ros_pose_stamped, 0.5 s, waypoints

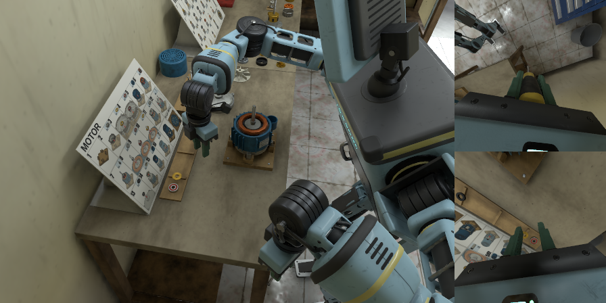R 542 -98 130, 0 0 -100, -58 82 0, 32. L 393 351 257, 0 0 -100, 77 64 0, 29. Base. Camera 532 641 927, -6 -67 -74, -100 9 1
right_pose: {position: {x: 0.5422, y: -0.0985, z: 0.1295}, orientation: {x: 0.302, y: -0.953, z: 0.001, w: 0.002}}
right_gripper: {position: 0.0318}
left_pose: {position: {x: 0.3932, y: 0.3506, z: 0.2570}, orientation: {x: -0.422, y: -0.907, z: 0.000, w: 0.001}}
left_gripper: {position: 0.0291}
base: {forward: 0.0000, left: 0.0000, turn_left: 0.000}

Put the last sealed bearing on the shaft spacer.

right_pose: {position: {x: 0.6360, y: -0.0430, z: 0.0547}, orientation: {x: 0.303, y: -0.953, z: 0.000, w: -0.001}}
left_pose: {position: {x: 0.3931, y: 0.3507, z: 0.2570}, orientation: {x: -0.422, y: -0.907, z: 0.000, w: 0.001}}
left_gripper: {position: 0.0000}
base: {forward: 0.0001, left: 0.0000, turn_left: 0.000}
